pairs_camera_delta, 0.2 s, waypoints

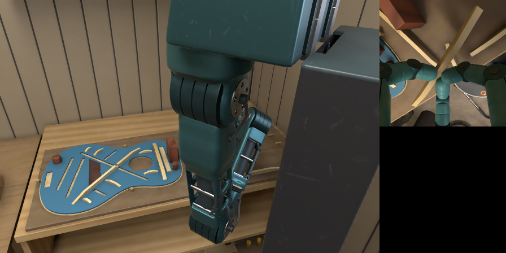R 97 105 925, -15 70 70, 52 66 -54, 4, tips 0 -17 136, 6 4 135, -6 4 136. Base. Camera 665, 0 -85 -52

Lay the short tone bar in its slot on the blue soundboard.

position x=-63 y=-6 z=-1 rotation rx=-2.2 ry=-5.9 rz=-4.8 grip=-4 thumb thumb_x=+0 thumb_y=+6 thumb_z=-4 index index_x=-7 index_y=-4 index_z=-5 middle middle_x=+8 middle_y=-4 middle_z=-7 | base forward=+0 left=+0 turn_left=+0.0
